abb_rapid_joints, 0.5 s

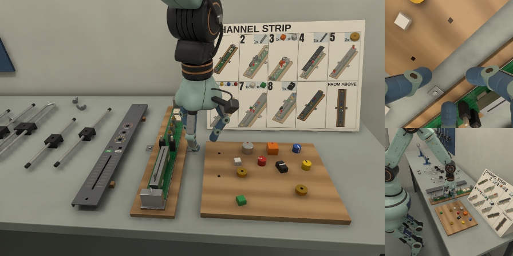R joints 7 23 117 1 33 -131, 409 -57 73, -1 -1 -100, -54 84 0, 41, tips 0 -29 147, 25 15 146, -25 14 146. Torso joints 280. Base. Camera -8 -226 404, 76 34 -56, 38 -92 -5
MoveAbsJ [7.4,22.8,117.3,1.0,32.7,-130.7], vmax, fine, tool0;
g_MoveTo 41.3;
Set_thumb [0.0,-28.8,146.5];
Set_index [24.7,14.6,146.5];
Set_middle [-24.7,14.1,146.5];
Set_torso [280.0];
Set_base [0.0,0.0,0.0];

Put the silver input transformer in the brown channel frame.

MoveAbsJ [15.2,31.0,102.0,3.3,39.9,-151.5], vmax, fine, tool0;
g_MoveTo 41.1;
Set_thumb [0.0,-28.3,146.5];
Set_index [24.2,14.6,146.4];
Set_middle [-24.9,14.1,146.4];
Set_base [-0.1,0.0,0.0];
